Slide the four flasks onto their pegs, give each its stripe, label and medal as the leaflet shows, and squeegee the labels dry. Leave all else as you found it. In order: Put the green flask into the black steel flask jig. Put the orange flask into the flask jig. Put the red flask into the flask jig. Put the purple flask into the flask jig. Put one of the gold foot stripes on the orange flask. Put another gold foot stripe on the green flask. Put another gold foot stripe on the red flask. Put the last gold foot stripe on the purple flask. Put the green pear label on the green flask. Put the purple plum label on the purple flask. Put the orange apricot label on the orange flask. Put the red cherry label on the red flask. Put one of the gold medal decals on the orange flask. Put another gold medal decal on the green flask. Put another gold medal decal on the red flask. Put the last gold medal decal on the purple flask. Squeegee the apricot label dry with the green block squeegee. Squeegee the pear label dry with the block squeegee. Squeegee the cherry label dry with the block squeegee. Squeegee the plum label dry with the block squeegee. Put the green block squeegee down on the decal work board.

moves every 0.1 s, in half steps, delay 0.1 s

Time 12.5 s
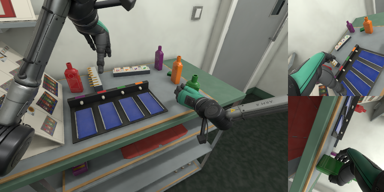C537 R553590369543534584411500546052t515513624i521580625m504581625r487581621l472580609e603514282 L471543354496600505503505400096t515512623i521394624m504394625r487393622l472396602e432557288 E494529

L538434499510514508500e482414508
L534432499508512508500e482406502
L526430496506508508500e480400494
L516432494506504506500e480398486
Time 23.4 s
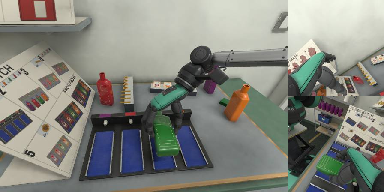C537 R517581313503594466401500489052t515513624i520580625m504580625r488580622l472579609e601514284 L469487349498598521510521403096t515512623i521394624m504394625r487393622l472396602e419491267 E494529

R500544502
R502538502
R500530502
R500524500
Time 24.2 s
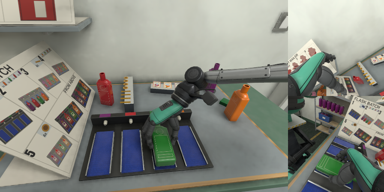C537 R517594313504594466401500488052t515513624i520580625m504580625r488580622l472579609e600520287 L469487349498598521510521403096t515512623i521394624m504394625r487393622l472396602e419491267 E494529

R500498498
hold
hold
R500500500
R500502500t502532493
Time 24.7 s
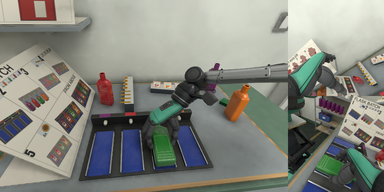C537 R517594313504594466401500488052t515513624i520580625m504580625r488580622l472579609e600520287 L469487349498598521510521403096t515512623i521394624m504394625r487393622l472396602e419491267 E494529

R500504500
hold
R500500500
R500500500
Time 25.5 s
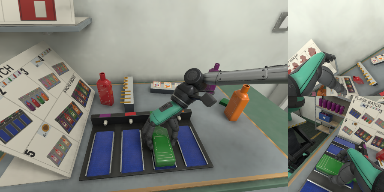C537 R517595313504594466401500487052t515513624i520580625m504580625r488580621l472579609e599520288 L469487349498598521510521403096t515512623i521394624m504394625r487393622l472396602e419491267 E494529

R498502498
R500502500
R500498500
hold
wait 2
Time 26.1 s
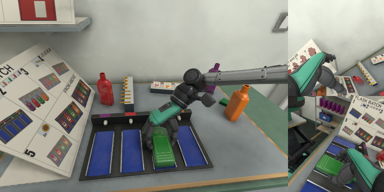C537 R517595313504594466401500487052t516513624i521580625m504580625r488580621l472579609e599521288 L469487349498598521510521403096t515512623i521394624m504394625r487393622l472396602e419491267 E494529

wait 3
R500498502
R500498506
R498498508t500532493m500493499l500498500
R498498508
R500500506
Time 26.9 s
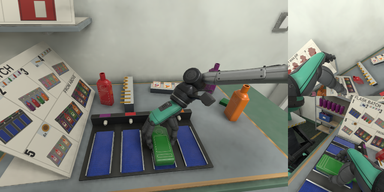C537 R517595315504594466401500487052t516513624i521580625m504580625r488580621l472579609e598521288 L469487349498598521510521403096t515512623i521394624m504394625r487393622l472396602e419491267 E494529

R500500506
R498498506
R498498508
R500498508
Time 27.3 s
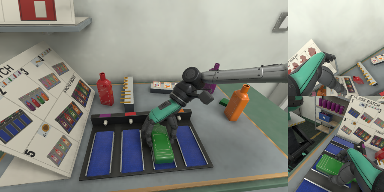C537 R516595316504594466401500487052t516513624i520580625m504580625r488580621l472579609e598521289 L469487349498598521510521403096t515512623i521394624m504394625r487393622l472396602e419491267 E494529

R500498506
R500498506
R500498508
R500498508
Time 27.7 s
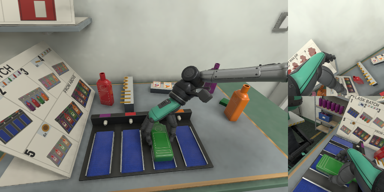C537 R516595318504594466401500487052t516513624i520580625m504580625r488580621l472579609e597521289 L469487349498598521510521403096t515512623i521394624m504394625r487393622l472396602e419491267 E494529

R500498508t499532493i501484498l501497500
R498498508
R498498508
R498498506
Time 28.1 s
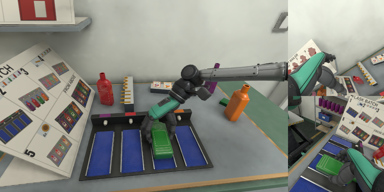C537 R516595319504594466401499487052t516513624i521580625m504580625r488580621l473579609e596522290 L469487349498598521510521403096t515512623i521394624m504394625r487393622l472396602e419491267 E494529

R498498508
hold
R500498508
hold
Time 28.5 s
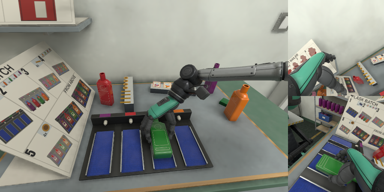C537 R516595320504594466401500487052t517513624i522580625m504580625r488580621l473579609e595522291 L469487349498598521510522403096t515512623i521394624m504394625r487393622l472396602e419491267 E494529

R500500502500500500500
R500498502
R500498502
hold
Rt497532492m500492498l499497500
hold
Rt498530494
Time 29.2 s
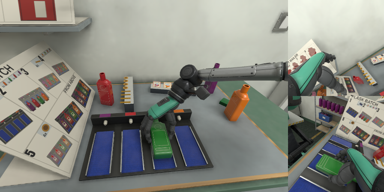C537 R516596320504594465401500487052t516513624i522580625m504580625r488580621l473578609e595522291 L469487349498598521510522403096t515512623i521394624m504394625r487393622l472396602e419491267 E494529

Rt498515498i500492499m500496499r500498500l500499500
R502498502502502500500t501500500i500501500m500501500r500501500l501500500
Rt500499500l500501500
Rt500499500i500502500m500502500r500502500l500502500
Rt500499500i500502500m500502500r500502500l500502500
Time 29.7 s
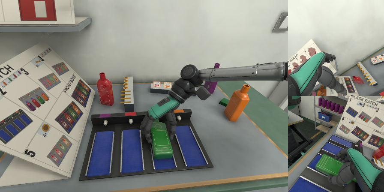C537 R516595320504594466401500487057t517510624i522582625m504582625r488581622l473580609e596522290 L469487349498598521510521403096t515512623i521394624m504394625r487393622l472396602e419491267 E494529

Rt500498500i500503500m500504500r500504500l500504500
Rt499491499i500508500m500508500r500509500l500508500
Rt499490500i499510500m500510500r500511500l500510499
Rt499493500i499507500m500507500r500507500
Rt499498500m500503500r500503500
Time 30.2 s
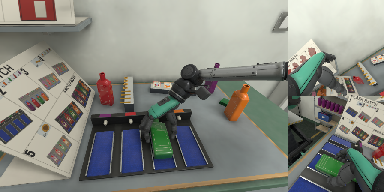C537 R516595320504594466401500487071t516503624i522590626m504589625r488590622l473589609e596522290 L469487349498598521510521403096t515512623i521394624m504394625r487393622l472396602e419491267 E494529

R500500500
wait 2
R498482500
R498462500
R502446500
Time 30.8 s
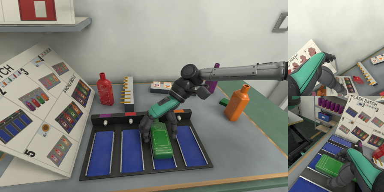C537 R516594320504594466401500488076t515501624i521592626m504592625r488593622l473591608e596521290 L469487349498598521510521403096t515512623i521394624m504394625r487393622l472396602e419491267 E494529

R506440504502504496500
R516452510508512492500
R526468514514518486500
R530478517518520484500
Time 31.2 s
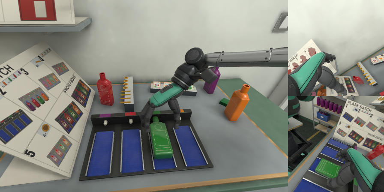C537 R518583321505595469400503492076t515501624i521592626m504592625r488593622l473591608e598516287 L469487349498598521510521403096t515512623i521394624m504394625r487393622l472396602e419491267 E494529

R530482519518522484500
R532484521518522484500
R532484523518522482500
R530484521518522482500
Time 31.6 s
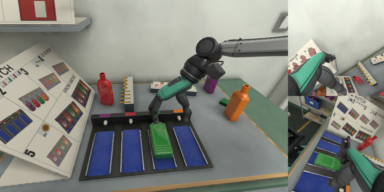C537 R525579326513597480402515509076t515501624i521592626m504592625r488593622l473591608e602509281 L469487349498598521510521403096t515512623i521394624m504394625r487393622l472396602e419491267 E494529

R528484520518522484500
R528486520518522484500
R530486519518520482500
R530486519518520482500
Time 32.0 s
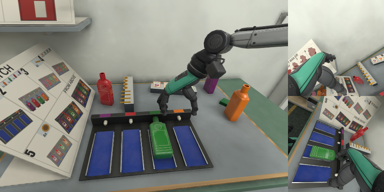C537 R531576331522597490407524528076t515501624i521592626m504592625r488593622l473591608e602502275 L469487349498598521510521403096t515512623i521394624m504394625r487393622l472396602e419491267 E494529

R528488518518522484500
R530488521518522482500e498482484
R530486521518522482500e502492490
R530486521518522484500e502494492
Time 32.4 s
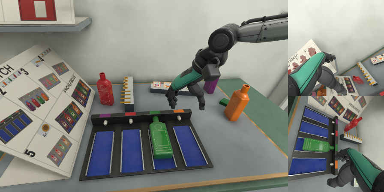C537 R539573335534594498417531546076t515501624i521592626m504592625r488593622l473591608e602497271 L469487349498598521510521403096t515512623i521394624m504394625r487393622l472396602e419491267 E494529

R530486521518520484500e500494494
R532488521518520482500e500498498
R532488521518522482500e500500500
R530488521518522482500e500502502
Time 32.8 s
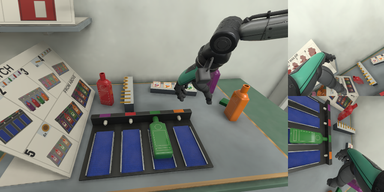C537 R546570340545589504430533563076t515501624i521592626m504592625r488593622l473591608e602496270 L469487349498598521510521403096t515512623i521394624m504394625r487393622l472396602e419491267 E494529

R530488521518522482500e498504506
R530486521518522482500e498504508
R530486521518520482500e496506510
R528488520518520484500e496508512
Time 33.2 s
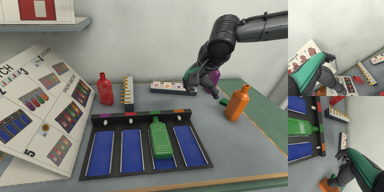C537 R553567345557582507446531578076t515501624i521592626m504592625r488593622l473591608e602497271 L469487349498598521510521403096t515512623i521394624m504394625r487393622l472396602e419491267 E494529

R528488522518522484500e494508516
R530486523518522482500e492510518
R530488523518522482500e492512518
R532498521518522482500e494518520
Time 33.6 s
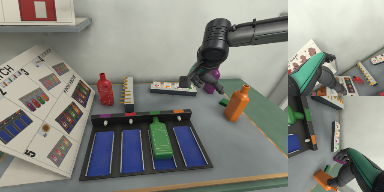C537 R560564350568573508463525590076t515501624i521592626m504592625r488593622l473591608e601499274 L469487349498598521510522403096t515512623i521394624m504394625r487393622l472396602e418491267 E494529

R534506519518520482500e496522522
R540522515518520482500e498526524
R542534513518522484500e492522522
R542546507516520484500e488518522
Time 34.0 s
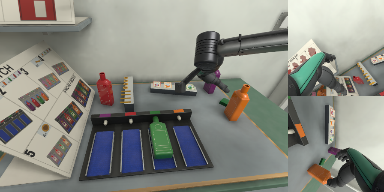C537 R568566354578563505481516597076t515501624i521592626m504592625r488593622l473591608e600504279 L469487349498598521510521403096t515512623i521394624m504394625r487393622l472396602e419491267 E494529

R540552503514516486500
R534544501514514488500
R530542497510512490500
R524532498508510492500
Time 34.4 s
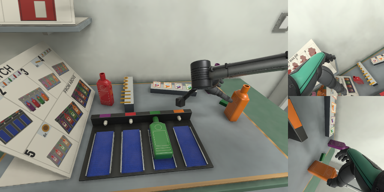C537 R577575354584554500496506600076t515501624i521592626m504592625r488593622l473591608e597508283 L469487349498598521510521403096t515512623i521394624m504394625r487393622l472396602e419491267 E494529

R520524500506508494500
R510512500504504496500
R502504500
hold
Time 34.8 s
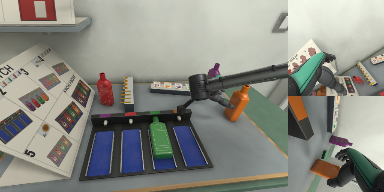C537 R581581354586550498502501600076t515501624i521592626m504592625r488593622l473591608e596510286 L469487349498598521510521403096t515512623i521394624m504394625r487393622l472396602e419491267 E494529

hold
hold
hold
R508502498
R516506496
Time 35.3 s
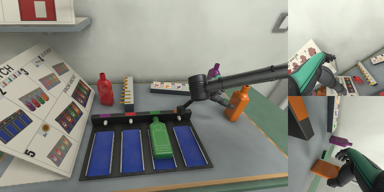C537 R581581354586550498502501600076t515501624i521592626m504592625r488593622l473591608e596510286 L469487349498598521510521403096t515512623i521394624m504394625r487393622l472396602e419491267 E494529

R522512494
R526516494
R528516496
R528514496
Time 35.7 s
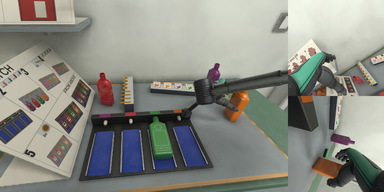C537 R586584353586550498502501600076t515501624i521592626m504592625r488593622l473591608e599511284 L469487349498598521510521403096t515512623i521394624m504394625r487393622l472396602e418491267 E494529

R524512498
R518510498
R516508498
R512506500
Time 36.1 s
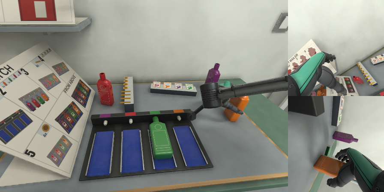C537 R591586353586550498502501600076t515501624i521592626m504592625r488593622l473591608e602513283 L469487349498598521510521403096t515512623i521394624m504394625r487393622l472396602e419491267 E494529

hold
hold
R500500498
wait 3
Rt500506500i500496500m500495500r500495500l499491501
hold
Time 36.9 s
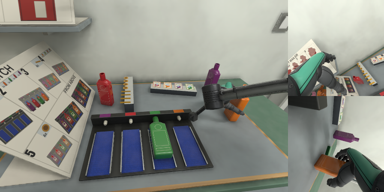C537 R592587353586550498502501600076t515501624i521592626m504592625r488593622l473591608e602513282 L469487349498598521510521403096t515512623i521394624m504394625r487393622l472396602e419491267 E494529

Rt500506500i500496500m500495500r500495500
Rt500506500i500496500m500495500r500495500l500499500
Rt500505500i500496500m500495500r500495500
Rt499505500i500496500m500495500r500495500
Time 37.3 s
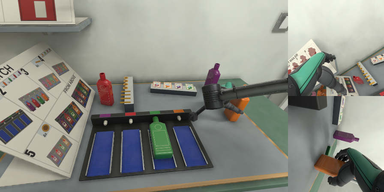C537 R592587353586550498502501600064t516508624i521588626m504586625r488587622l472583609e602513282 L469487349498598521510521403096t515512623i521394624m504394625r487393622l472396602e419491267 E494529

Rt499505500i500496500m500495500r500495500
Rt500504500i500495500m500501500r500495500
Rt500499500r499500500
Rt500505500i500498500m500498500r500499500l500499500
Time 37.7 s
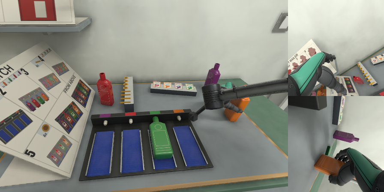C537 R592587353586550498502501600056t515512624i521583626m504583625r488581622l473583609e602513282 L469487349498598521510521403096t515512623i521394624m504394625r487393622l472396602e419491267 E494529

Rt501517498i500493499m500494499r500498500l500498500
Rt502529495i500487499m500491499r500496500
Rt502530493i500485498m500491498l500497500
Rt502530493i500483498m500489498r500495499
Rt502530493l500497500
Rr501495499
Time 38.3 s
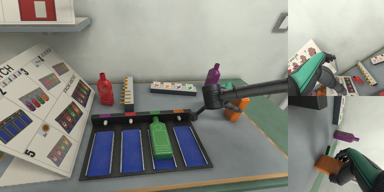C537 R592587353587550498502501600052t515515624i521582625m504582625r487582622l473581609e602513282 L469487349498598521510521403096t515512623i521394624m504394625r487393622l472396602e419491267 E494529

Rl500497500
R500490500
R496474500
R492456500
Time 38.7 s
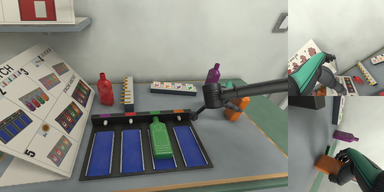C537 R592586353586550498502501600052t517514624i521582625m504581625r488581621l473579609e603513282 L469487349498598521510521403096t515512623i521394624m504394625r487393622l472396602e418491267 E494529

R490440500502500502500
R486442494496496506500t499531492r500496500
R478458484488488510500
R474476478482482514500
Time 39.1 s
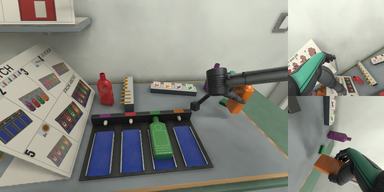C537 R589575352585553499499503600052t517514624i521582625m504581625r488580621l473579609e604509278 L469487349498598521510521403096t515512623i521394624m504394625r487393622l472396602e419491267 E494529

R476486476482480518500
R478492476482480518500
R478494476480480518500t498531492
R476494476480480518500
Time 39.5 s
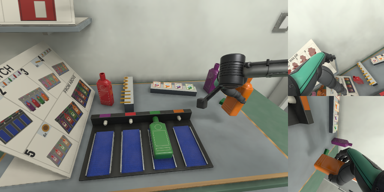C537 R584573347577563503483516597052t517514624i521582625m504581625r488580622l473579609e611508270 L469487349498598521510521403096t515512623i521394624m504394625r487393622l472396602e418491267 E494529

R476496476482482516500
R476496476482482516500
R476494478480480518500
R476494478480480518500t497531492r501495499l501498500
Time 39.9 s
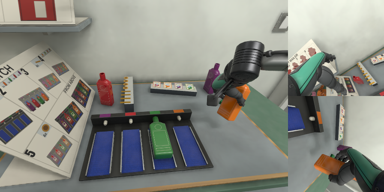C537 R578572342568573504466526590052t516514624i521582625m504581625r488580622l473579609e616511264 L469487349498598521510521403096t515512623i521394624m504394625r487393622l472396602e419491267 E494529

R478494478480480518500
R478494476480480518500
R478494476480482518500
R478494478482482518500
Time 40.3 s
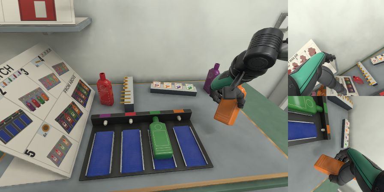C537 R573572337557582502449534579052t515514624i521582625m504581625r488581621l473579609e619514260 L469487349498598521510521403096t515512623i521394624m504394625r487393622l472396602e418491267 E494529

R476496478482480518500
R476498478480480518500
R478496478480480518500
R478496478480480518500
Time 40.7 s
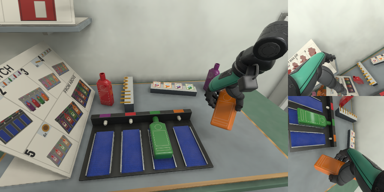C537 R567571332546589498433536565052t515514624i521582625m504581625r488581621l473579609e621516259 L469487349498598521510521403096t515512623i521394624m504394625r487393622l472396602e418491267 E494529

R476496476480482518500
R476496478480482518500
R478496478480480518500
R478496480482480516500
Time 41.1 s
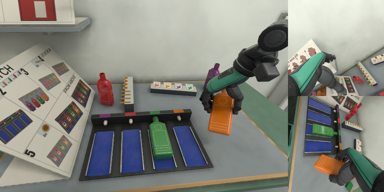C537 R562571327534593490420535549052t515514624i521582625m504581625r488581621l473579609e621517259 L469487349498598521510521403096t515512623i521394624m504394625r487393622l472396602e418491267 E494529

R476498480482480516500
R476500482480480518500
R476504484480480518500
R474506486480482518500
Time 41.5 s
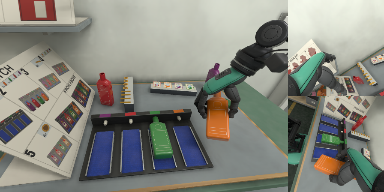C537 R557571322524595481409529531052t515514624i521581625m504581625r488581621l473580609e620517261 L469487349498598521510521403096t515512623i521394624m504394625r487393622l472396602e419491267 E494529

R472508488480482518500
R472510492480480518500
R472514494482480518500m501490498r500496500l499497501
R472516496482480518500
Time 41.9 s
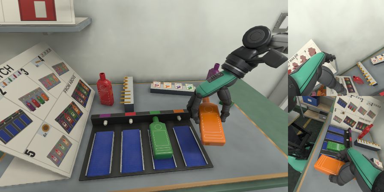C537 R550573320515594470403520513052t514514624i521581625m504581625r488581621l473580609e617517267 L469487349498598521510521403096t515512623i521394624m504394625r487393622l472396602e418491267 E494529

R474518498480480518500
R472520500480482518500t500531493l500498500
R472522500482482516500
R474528500484482514500
